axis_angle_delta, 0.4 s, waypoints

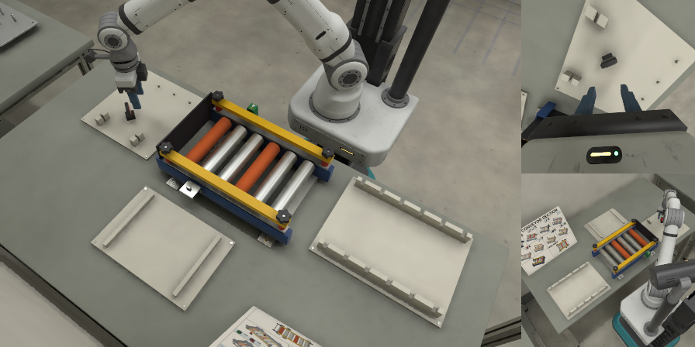R 456 -446 916, 0 0 -100, -80 -60 0, 46. Base. Camera 911 269 1722, -46 -29 -84, -56 83 2

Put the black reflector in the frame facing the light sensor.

position: 2.1 -3.7 0.0; rotation: 0.00 -0.01 1.00 16.2
base: 0.0 0.0 0.0
